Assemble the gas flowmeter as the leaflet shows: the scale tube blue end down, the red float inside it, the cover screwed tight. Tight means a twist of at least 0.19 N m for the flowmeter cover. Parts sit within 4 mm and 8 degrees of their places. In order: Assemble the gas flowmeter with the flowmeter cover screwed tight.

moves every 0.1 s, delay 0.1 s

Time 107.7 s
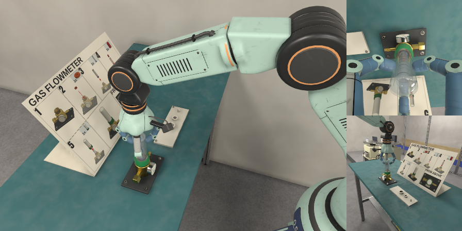C544 R476642366500600500416500445031t500475632i520512632m479511632e554550341

R499500500500518500500
R499500501499518500500
R500500501499518500500
R500500500500519500500
R500500500500518500500
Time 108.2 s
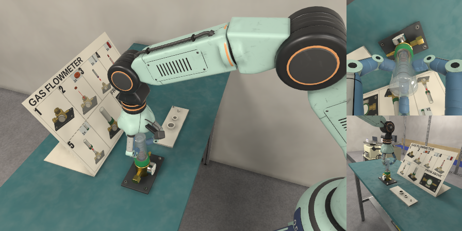C544 R476642366500600500403500477031t500475632i520511632m480511632e554550341

R500500500500516500500
R500500500500510500500
R500500500500504500500
hold
hold
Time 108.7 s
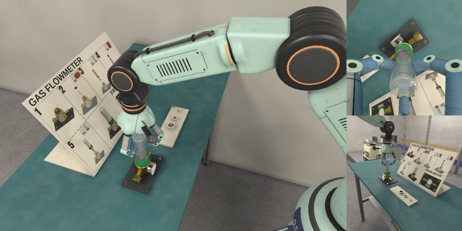C544 R476642366500600500400500497031t500475632i520511632m480511632e554550341

R500500500500507500500
R500500500500515500500
R500500500500518500500
R500500500500519500500
R500500500500518500500
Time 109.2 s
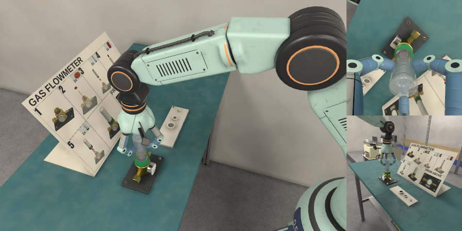C544 R476642366500600500402500519031t500475632i520511632m480511632e554550341

R500500500500518500500
R500500500500518500500
R500500500500518500500
R500500500500519500500
R500500500500518500500
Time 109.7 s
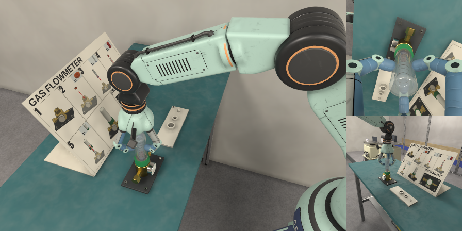C544 R476642366500600500414500551031t500475632i520511632m480511632e554551341

R500500500500518501500
R500500500500518501500
R500500500500518500500
R500500500500518500500
R500500500500518500500
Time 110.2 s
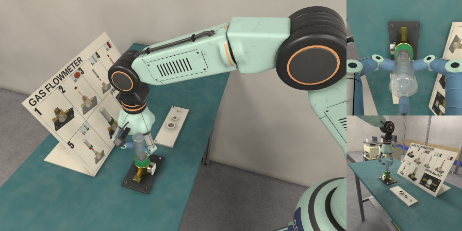C544 R476642366500600500437500577031t500475632i520511632m480511632e554550341

R500500500500517500500
R500500500500510500500
hold
R500500500500501500500
hold
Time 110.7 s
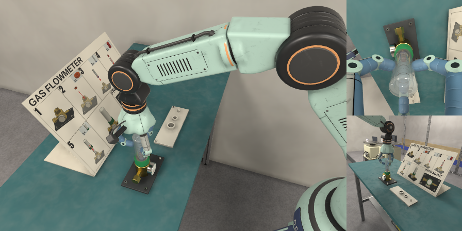C544 R476642367500600500453500588031t500475632i520511632m480511632e554550341

hold
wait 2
R500500500500507500500
R500500500500515500500
R500500500500519500500i492498496
R500500500500519500500
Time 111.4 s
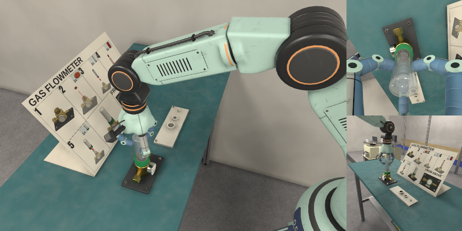C544 R476642367500600500463500593031t500475632i520511632m480511632e554550341

R500500500500518500500
R500500500500518500500
R500500500500518500500
R500500500500518500500
R500500500500518500500
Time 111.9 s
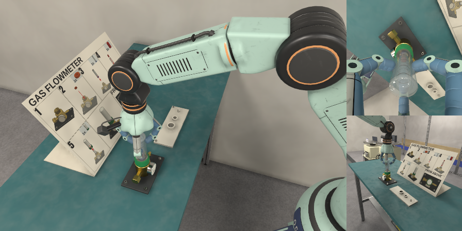C544 R476642367500600500498500600031t500475632i520511632m480511632e554550341

R500500500500518500500
R500500500500518500500
R500500500500519500500
R500500500500519500500
R500500500500518500500
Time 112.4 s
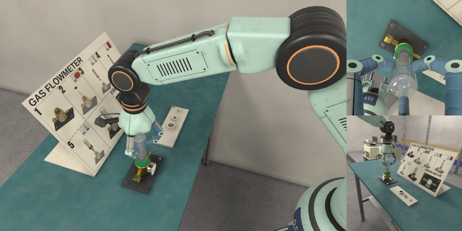C544 R476642366500600500532500595031t500475632i520511632m479511632e554550341

R500500500500517500500
R500500500500516500500
R500500500500511500500
hold
hold
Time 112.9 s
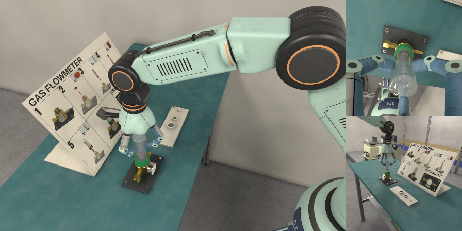C544 R476642366500600500558500581031t500475632i520511632m479511632e554550341

R500500500500507500500
R500500500500514500500
R499500500500516500500
R499500500500516500500
R500500500500517500500
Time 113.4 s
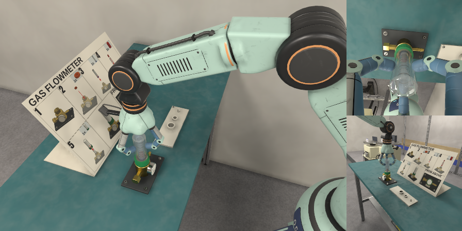C544 R476642366500600500571501570031t500475632i520512632m479511632e554550341

R500500500500517500500
R500500500500517500500
R500500500500516500500i493496496m508497496
R499500500500516500500
R499500500500517500500
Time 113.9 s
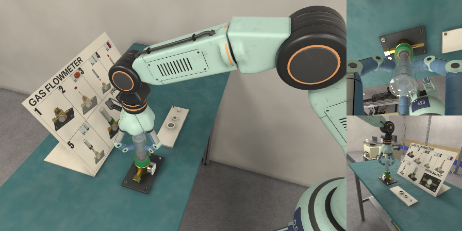C544 R476642366499600500590501545031t500475632i520512632m479511632e554550341

R500500500500517500500
R500500500500517500500
R499500500500516500500
R499500500500516500500
R500500500500516500500
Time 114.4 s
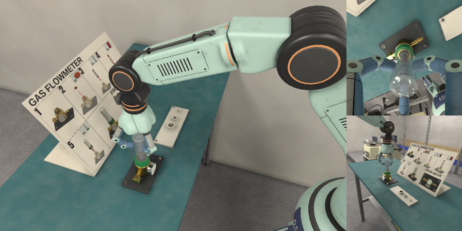C544 R476642366499600500599501514031t500476632i520511632m480512632e554550341

R500500500500515500500
R499500500500510500500m507495496
hold
hold
Rt500503498i494498497m505496497
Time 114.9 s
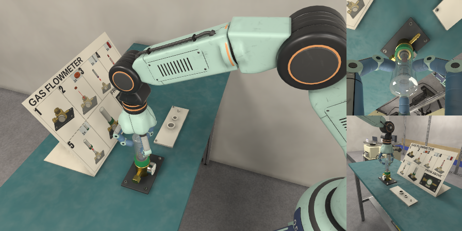C544 R476642366499600500600501493031t500476632i520511632m480512632e554550341

Rt500501499i498499499m502499499
Rt500499500i501500500m499501500
R500500500t500497500i502501500m498501500
Rm498501500
R500500500
Rt500498500i503501500m498501500
Rt500498500m498501500
Ri503502500m498501500
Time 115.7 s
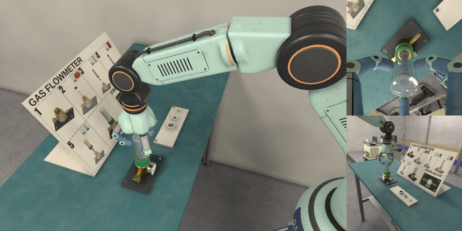C544 R476642366499600500600501493038t500472632i523513632m477513633e554550341

hold
Rt500497501i503502500m497502500
hold
Rm498501500
hold
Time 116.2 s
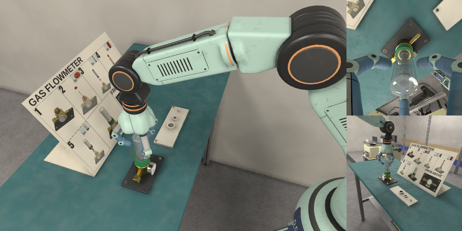C544 R476642366499600500600501493047t500469633i527516633m473516633e554550341

R500500500500499500500
R500500500500492500500
R500500500500483500500
R500500500500473500500
R500500500500465500500
R500500500501458500500
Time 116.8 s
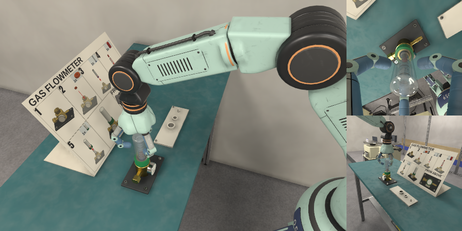C544 R476642366499600500598501518047t500468633i527516633m473516633e554550341

R500500500501454500500
R500499500500451500500
R500500500500452500500
R500500500500452500500
R500500500500452500500
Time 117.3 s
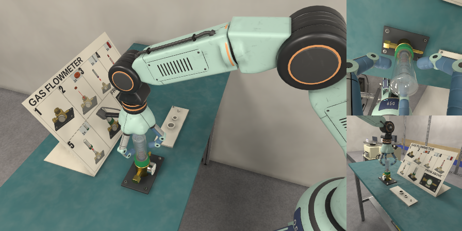C544 R476642366499600500551500586047t500468633i527516633m473516633e554550341

R500500500500452500500
R500500500500452500500
R500500500500452500500
R500500500500452500500
R500500500500452500500
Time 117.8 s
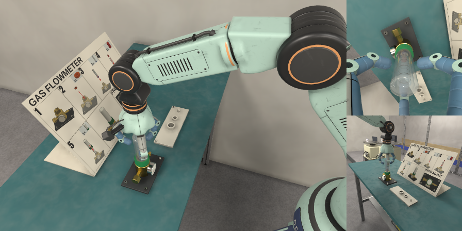C544 R476642366499600500462500592047t500468633i527516633m473516633e554550341

R500500500500452500500
R500500500501452500500
R500500500501452500500
R500500500500452500500
R500500500500452499500
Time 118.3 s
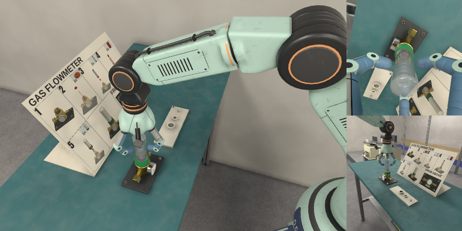C544 R476642366500600500403499526047t500468633i527516633m473516633e555550341

R500500500500452500500
R500500500500452500500
R500500500500456500500
R500500500500461500500
R500500500500469500500
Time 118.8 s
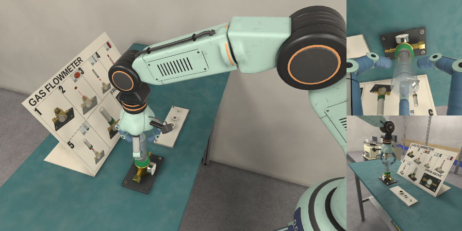C544 R476642366500600500419500441047t500468633i527516633m473516633e554550341

R500500500501479500500
R500500500501489500500
R500500499500497500500
hold
R500500500500500500500t500504500i496498500m504498500
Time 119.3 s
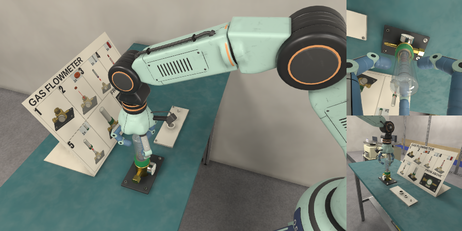C544 R476642366500600500444500417047t500468633i527516633m473516633e554550341

hold
Ri496498500m504498500
R499500500t500506500i496498500m504497500
Rt500506500i496498500m504497500
Ri496497500m504497500
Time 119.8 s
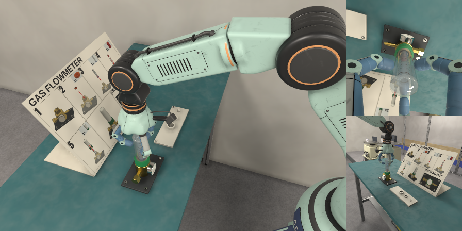C544 R476642366500600500444500417036t500474633i523513633m478513633e554550341

Rt500498499i500499500m505498500
Rt500500498i498499498m502499498
Rt500503498i495497497m505498497
Rt500505497i493496496m505497496
Rt500504499i495497498m504498498
hold
Rt500503499m504497498
Rm505497497
Ri495497497
R500500500500501500500
R500500500500507500500i494497497
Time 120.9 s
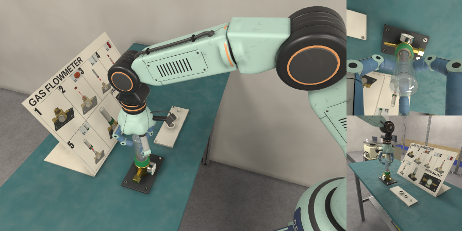C544 R476642366500600500444500417032t500475632i521512632m480511632e554550341

R500500500500513500500t500504498
R500500500500516500500
R500500500500517500500m505496497
R500500500500516500500
R500500500500516500500
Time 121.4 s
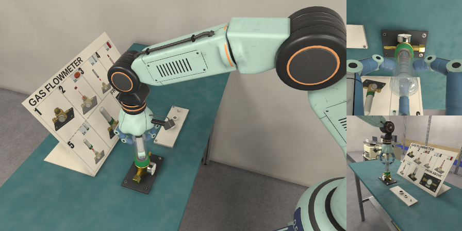C544 R476642366500600500425500434032t500476632i521512632m480511632e554550341

R500500500500516500500i494496497m506496497
R500500500500516500500
R500500500500517500500i493496496m506496496
R500500500500517500500
R500500500500516500500
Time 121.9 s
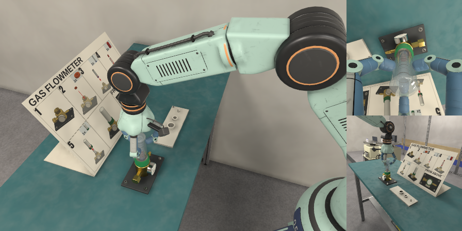C544 R476642366500600500408500461031t500475632i521511632m480511632e554551341

R500500500500516500500
R500500500500517500500
R500500500500515501500
R500500500500509501500
hold
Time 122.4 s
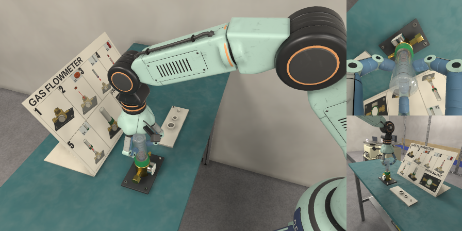C544 R476642366500600500401500488031t500475632i521511632m480511632e554550341

hold
R500500500500507500500
R500500500500514500500
R500500500500517500500
R500500500500517500500
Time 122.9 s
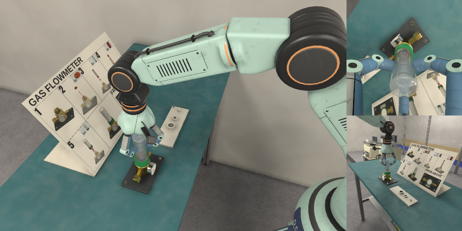C544 R476642366500600500400500503031t500475632i521511632m480511632e554550341

R500500500499517500500
R500500500499518500500
R500500500500517500500
R500500500500516500500
R500500500500510500500
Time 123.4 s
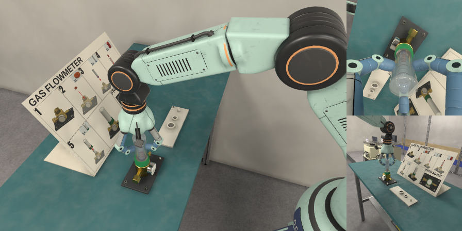C544 R476642367500600500406500535031t500475632i521511632m480511632e554551341

hold
hold
R500500500500507500500m505495497
R500500500500515500500
R500500500500517500500
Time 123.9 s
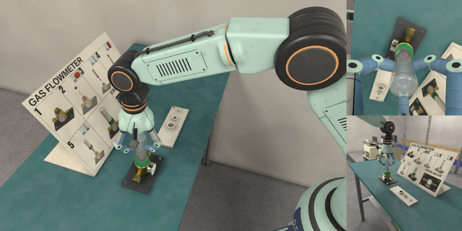C544 R476642367500600500412500547031t500475632i521511632m480510632e554551341

R500500499500517500500
R500500499500517500500
R500500500500517500500
R500500500500517500500
R500500500500516500500
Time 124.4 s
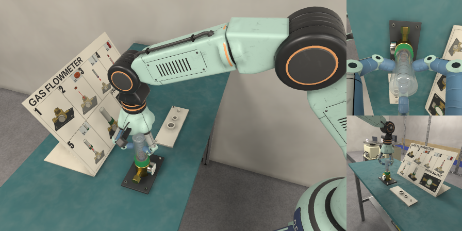C544 R476642367500600499432501573031t500475632i520511632m480510632e554551341

R500500500500510500500
hold
hold
R500499499501507501500
R500499499501515500500
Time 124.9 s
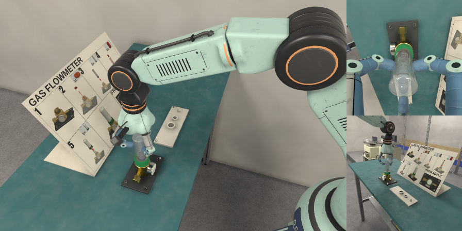C544 R476642367500600500442500582031t500475632i520511632m480510632e554551341

R500500500500517500500
R500500500500517500500
R500500499500517500500i495496497m506496496
R500500499500517500500
R500500500500518500500
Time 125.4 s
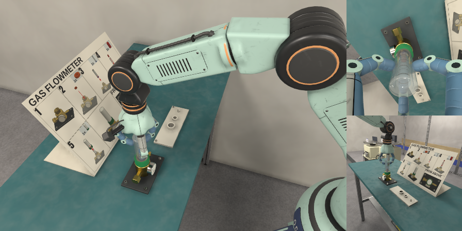C544 R476642367500600500471500596031t500475632i520511632m479510632e554551341

R500500500500516500500
R500500499500510500500
hold
hold
R499500500500507500500
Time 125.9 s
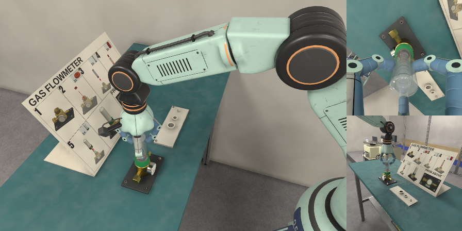C544 R476642367500600500490500599031t500475632i521511632m480510632e554550341

R500500500500514500500
R500500500500517500500
R500500499500517500500
R500500499500517500500
R499500500500518500500
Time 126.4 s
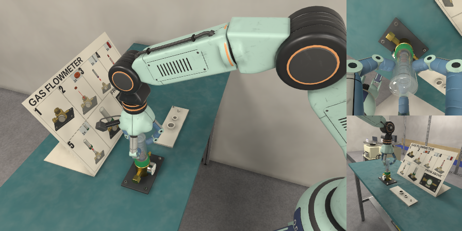C544 R476642366500600499516501599031t500475632i521511632m480510632e554550341

R499500500500517500500
R500500500501516500500
R500500500501510500500
R499500500500503500500
hold
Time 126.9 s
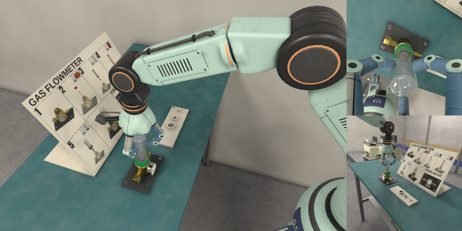C544 R476642366500600500541500591031t500475632i521511632m480510632e554550341

hold
R499500500500507500500
R500499500500515500500
R500499500500518500500
R499500500500518500500
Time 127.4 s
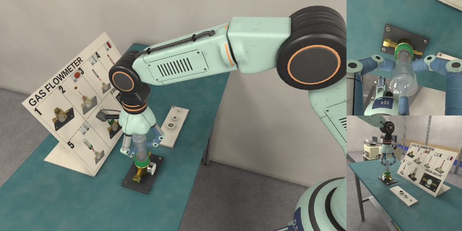C544 R476642366500600500553500585031t500475632i521511632m480510632e554550341

R499500500500518500500
R499500500500517500500
R499500500500518500500
R499500500500518500500
R499500500500518500500
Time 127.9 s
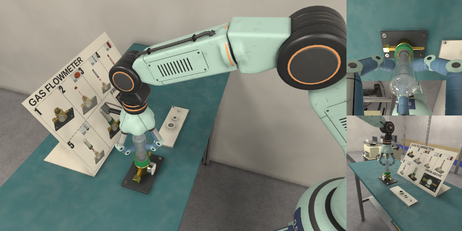C544 R476642366499600500578501562031t500475632i521511632m480510632e554550341

R499500500500518500500
R499500500500518500500
R499500500500518500500
R499500500500518500500
R499500500500518500500
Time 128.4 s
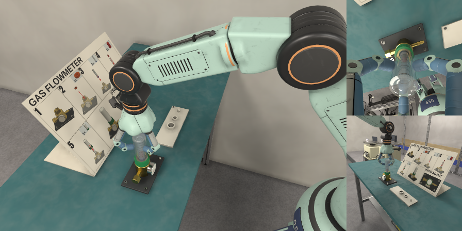C544 R476642366499600500595501532031t500475632i521511632m480510632e554550341

R499500500500517500500
R499500500500517500500
R499500500500518500500
R499500500500517499500
R499500501500510499500
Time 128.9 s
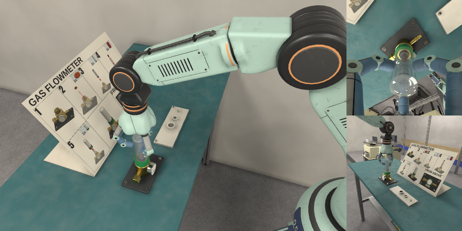C544 R476642366499600500600501499031t500475632i521511632m480510632e555550341

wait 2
Rt500503499i496496498m504496498
Rt500501499i499499499m502499499
Rt500499500i501501500m499500500
Rt500497500i502501500m498501500
R500500500
R500500500
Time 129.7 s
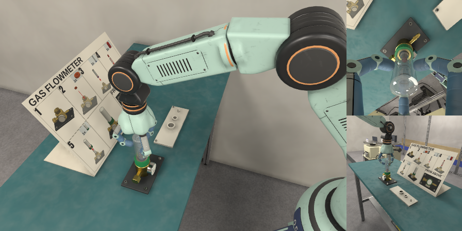C544 R476642366500600500600500493036t500473632i522512632m478512632e554550341

Rt500498500i502501500m498501500
Ri502501500
Ri502501500
Ri501501500m499501500
Rt500497500i503502500m497502500
hold
Rm498502500
hold
R500499500500499500500
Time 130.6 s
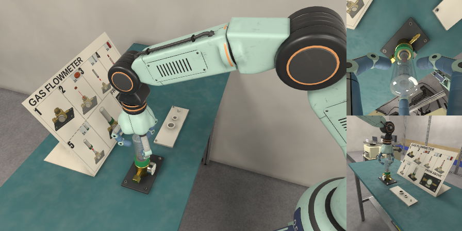C544 R476642366500600500600500493046t500468632i527515632m473515632e554550341

R500499500500492500500
R500500500500483500500
R500500500500473500500
R500500500500464500500
R500500500500458501500
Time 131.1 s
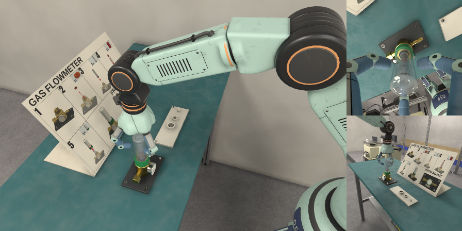C544 R476642366500600500597500525047t500468632i527515632m473515632e554550341

R500500500500453501500
R500500500500451500500
R500500500500451500500
R500500500500451500500
R500500500500451500500
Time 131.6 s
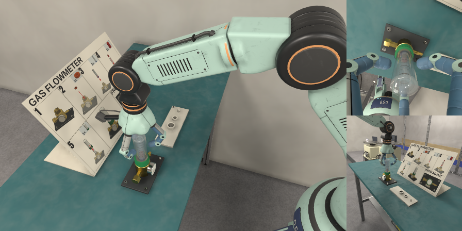C544 R476642366500600500540501592047t500468632i527515632m473515632e554550341

R500500500500452500500
R500500500500451500500
R500500500500451500500
R500500500500451500500
R500500500500451500500
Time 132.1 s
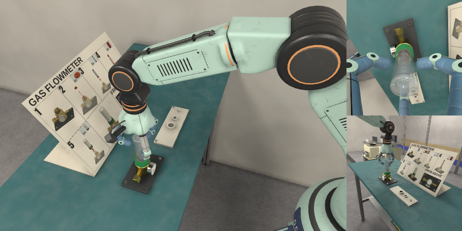C544 R476642366500600500450500586047t500468632i527515632m473515632e554550341

R500500500500452500500
R500500500500451500500
R500500500501451500500
R500500500501451500500
R500500500500451500500
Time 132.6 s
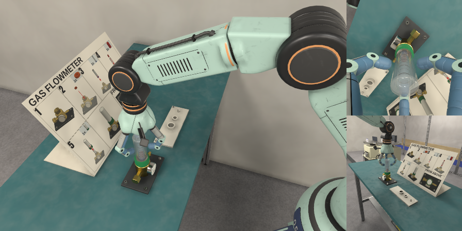C544 R476642366500600500401500512047t500468632i527515632m473515632e554550341

R500500500500451500500
R500500500500451500500
R500500500500450500500
R500500500500450500500
R500500500500451500500
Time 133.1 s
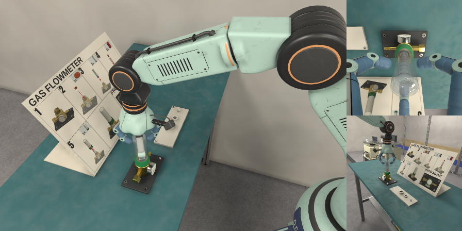C544 R476642366500600500432500427047t500468632i527515632m473515632e554550341

R500500500501452500500
R500500500501452500500
R500500499500451500500
R500500500500450500500
R500500500500452500500
